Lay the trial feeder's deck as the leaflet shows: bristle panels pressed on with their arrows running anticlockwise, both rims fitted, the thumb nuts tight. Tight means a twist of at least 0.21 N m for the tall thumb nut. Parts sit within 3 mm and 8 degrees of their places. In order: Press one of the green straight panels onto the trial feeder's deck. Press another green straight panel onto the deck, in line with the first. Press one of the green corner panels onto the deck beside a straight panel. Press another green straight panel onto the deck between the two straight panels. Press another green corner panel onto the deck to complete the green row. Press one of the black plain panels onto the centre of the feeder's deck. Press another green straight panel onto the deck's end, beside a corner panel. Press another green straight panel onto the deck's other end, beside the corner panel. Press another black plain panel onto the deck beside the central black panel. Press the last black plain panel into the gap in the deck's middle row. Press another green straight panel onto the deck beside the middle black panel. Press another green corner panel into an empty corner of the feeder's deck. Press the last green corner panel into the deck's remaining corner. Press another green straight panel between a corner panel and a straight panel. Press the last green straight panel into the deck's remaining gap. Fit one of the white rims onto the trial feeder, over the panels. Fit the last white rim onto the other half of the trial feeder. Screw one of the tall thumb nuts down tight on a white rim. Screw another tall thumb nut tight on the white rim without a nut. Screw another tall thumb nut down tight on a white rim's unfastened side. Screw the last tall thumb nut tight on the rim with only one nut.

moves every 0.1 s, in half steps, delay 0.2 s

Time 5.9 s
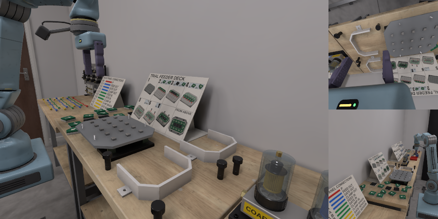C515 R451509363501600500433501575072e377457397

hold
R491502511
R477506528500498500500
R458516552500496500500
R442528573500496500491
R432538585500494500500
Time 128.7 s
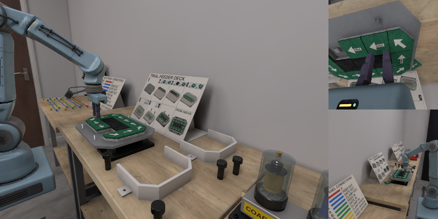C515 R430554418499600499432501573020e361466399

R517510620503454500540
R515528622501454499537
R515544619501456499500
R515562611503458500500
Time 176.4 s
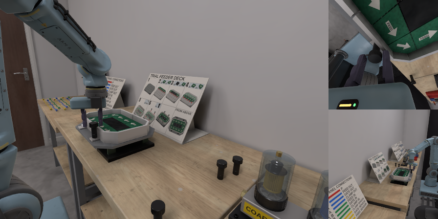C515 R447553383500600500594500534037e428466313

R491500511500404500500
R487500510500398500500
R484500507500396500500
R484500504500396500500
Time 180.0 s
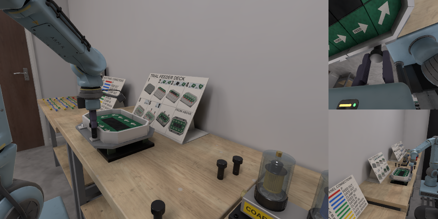C515 R444553379500600500543500410026e428466308

R489500500499594499500
R490500501499594499500
R490500504499594499500
R491500506499596499500
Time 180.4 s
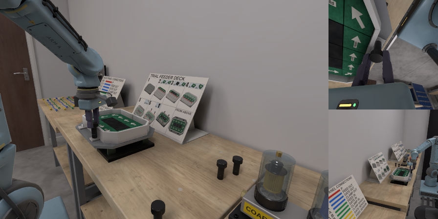C515 R442553379500600501474501403026e427466307

R493500507499596499500
R494500508499596499500
R496500510499594499500
R496500510499596499500
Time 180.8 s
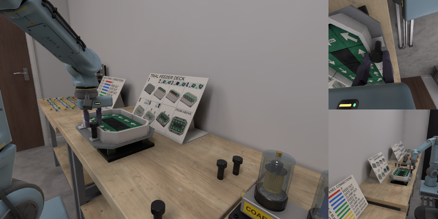C515 R440553380500600500416500445026e427466308

R498500510500596500500
R501500510500596500500
R503500509499596499500
R506500509499598499500
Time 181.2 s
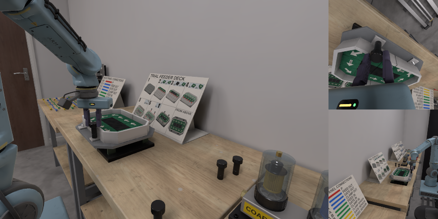C515 R440553382500600500401500514026e427466310

R506500509499600499500
R508500506499600499500
R510500504497598500500
R511500503497602500500
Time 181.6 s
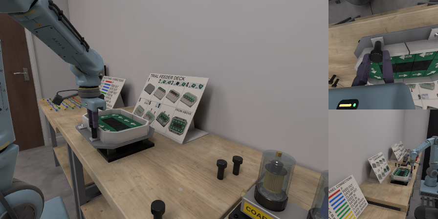C515 R441553385500600501437499578026e428466312

R511502500497602500500
R510502499497600500500
R510502496497598500500
R509502494497600500500
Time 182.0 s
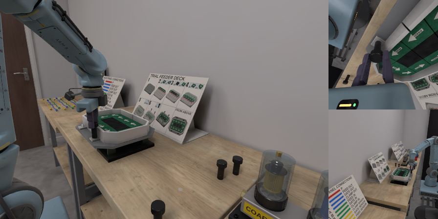C515 R443553385500600501518499598026e428466314

R509502492497602500500
R507502490497598500500
R506502492497590500500
R503502492497578500500
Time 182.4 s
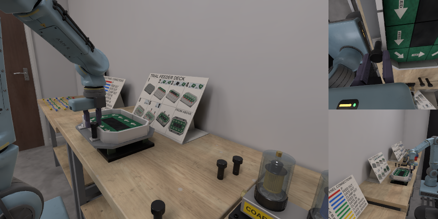C515 R445553384500600501581499559026e428466313

R500500494499548501500
R500500497499518501500
hold
hold
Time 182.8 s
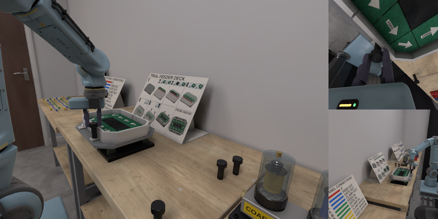C515 R446553383500600500597499525026e428466312

R500500500499500501511
R503500500499498501500
R504500501499496501500
R506500503500488500500
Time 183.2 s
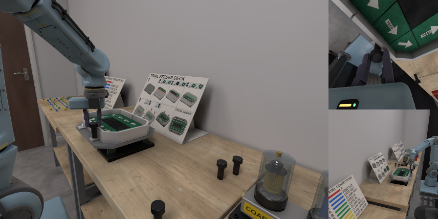C515 R446553383500600500597500524030e428466312

R503500506500464500500
R497500508501440501500
R491500511501418501500
R490500510500406500500
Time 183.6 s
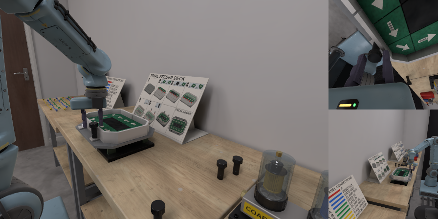C515 R447553384500600500587500549037e429466313

R489500508500400500500
R487500507500396500500
R486500505500396500500
R486502503500398500500
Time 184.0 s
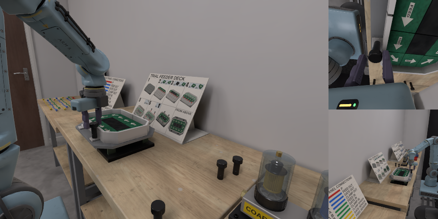C515 R444553386500600500540500592037e429466314

R484500498500398503500
R485500496500400503500
R487500493500400500500
R489500491501402499500
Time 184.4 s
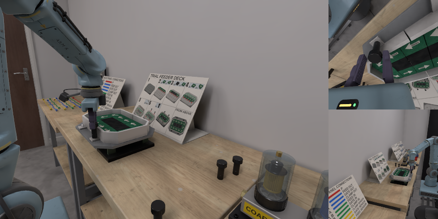C515 R441553386500600500463500593037e428466315

R489500489501400501500
R493500487501400501500
R496500487500404500500
R497500486500406500500
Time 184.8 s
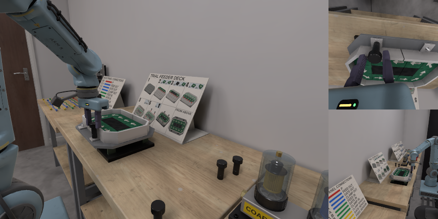C515 R439553383500600500406500533037e427466312

R502500484500404500500
R504498485500404500500
R504498487501404501500
R507500487501406501500
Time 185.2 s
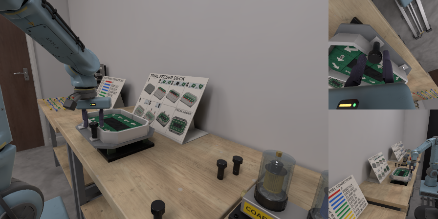C515 R439553381500600500404500471037e426466310

R510500490500408500500
R511500492500408500500
R513500496501408501500
R513500496501410501500
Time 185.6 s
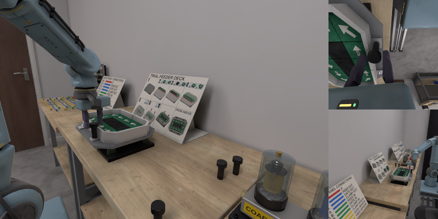C515 R440553378500600500447500415037e426466307

R513500499500410500500
R514500500500408500500
R514500503501410501500
R511500506501418501500
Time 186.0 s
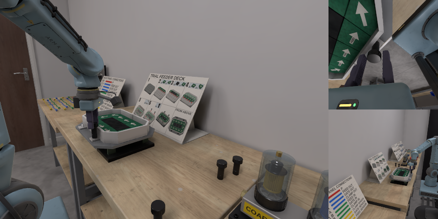C515 R443553377500600500514500401037e427466307

R508500506500430500500
R504500507500454500500
R498500507500480500463
R496500504500494500500
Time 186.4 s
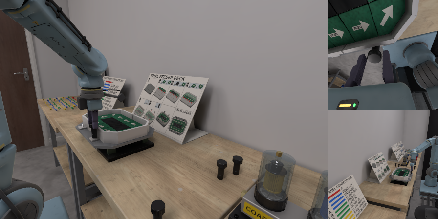C515 R446553379500600500566500425037e428466308

hold
R500500500500504500500
R499500499499512501500
R497500497500536500500
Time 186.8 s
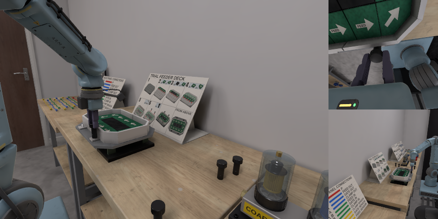C515 R445553379500600500569500428026e428466309

R493500496500562500500
R493500496499580499500
R490500496499588499500
R490500498499594499500
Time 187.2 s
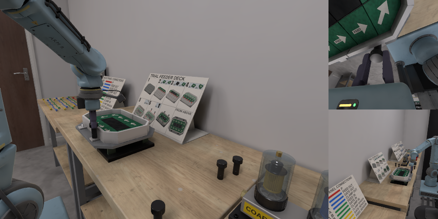C515 R444553379500600500542500409026e427466308

R489500500499594499500
R490500501499596499500
R491500503497596500500
R491500506497594500500
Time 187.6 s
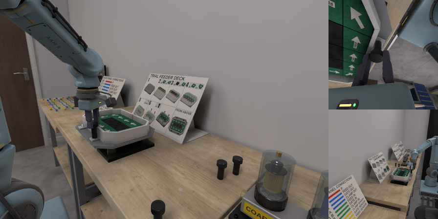C515 R442553379500600501471501404026e427466307

R493500507497596500500
R493500507497596500500
R496500507497596500500
R497502508497596500500
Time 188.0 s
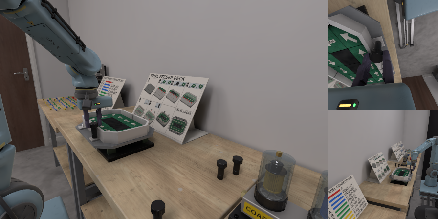C515 R440553381500600501410501456026e426466309

R500502508497596500500
R501502510497596500500
R503502509499596499500
R504502507499598499500
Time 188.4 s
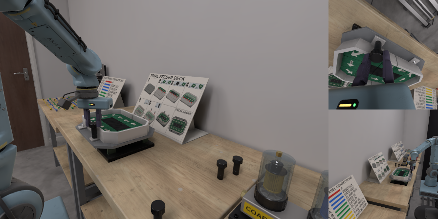C515 R440553383500600500401500517026e427466311

R507502507499598499500
R508502506499600499500
R508502503497600500500
R510502502497602500500
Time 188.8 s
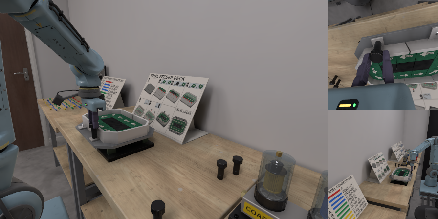C515 R441553385500600501439499579026e428466313

R510502499497598500500
R510502499497600500500
R510502496497600500500
R509502494497600500500
